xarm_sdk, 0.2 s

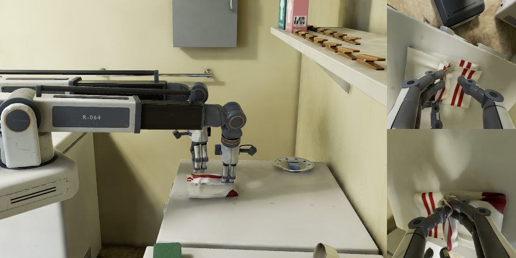R 609 -362 32, 19 28 -94, -58 -74 -33, 0, tips 0 -8 146, 12 5 146, -12 4 147. L 552 -282 64, -1 1 -100, 43 90 1, 22, tips 0 20 146, 12 -19 147, -12 -19 147. Camera -296 -1256 575, 62 73 -28, 76 -65 -1
right.set_servo_cartesian([608.6, -361.7, 32.2, -160.4, 1.5, -37.8])
right.set_gripper_position(0)
right.move_thumb(0.0, -8.5, 145.7)
right.move_index(11.5, 4.8, 146.5)
right.move_middle(-11.5, 4.2, 147.0)
left.set_servo_cartesian([551.9, -281.8, 64.2, 179.7, -0.8, 154.8])
left.set_gripper_position(149)
left.move_thumb(0.0, 20.1, 145.8)
left.move_index(11.5, -19.0, 146.7)
left.move_middle(-11.5, -19.3, 146.6)

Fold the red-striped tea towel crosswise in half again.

right.set_servo_cartesian([608.5, -361.7, 32.4, -160.4, 1.5, -37.8])
right.move_thumb(0.0, 0.1, 142.1)
right.move_index(11.5, -1.7, 144.5)
right.move_middle(-11.5, -1.9, 144.3)
left.set_servo_cartesian([545.3, -292.9, 59.7, 180.3, -0.6, 144.3])
left.set_gripper_position(160)
left.move_thumb(0.0, 20.9, 145.8)
left.move_index(11.5, -19.9, 146.7)
left.move_middle(-11.5, -20.2, 146.6)
